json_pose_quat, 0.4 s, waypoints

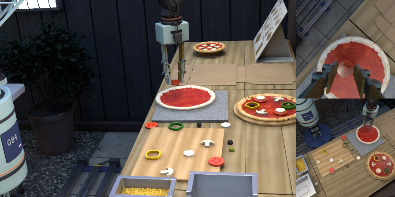R 665 485 108, -1 -2 -100, 82 57 -1, 45. Camera 973 -1309 780, -22 90 -39, 98 20 -8
{"arm": {"position": [0.665, 0.485, 0.108], "rotation": [0.002, 0.462, 0.887, -0.009], "gripper": 0.045}}

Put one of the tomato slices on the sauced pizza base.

{"arm": {"position": [0.670, 0.534, 0.081], "rotation": [0.001, 0.461, 0.887, 0.002]}}
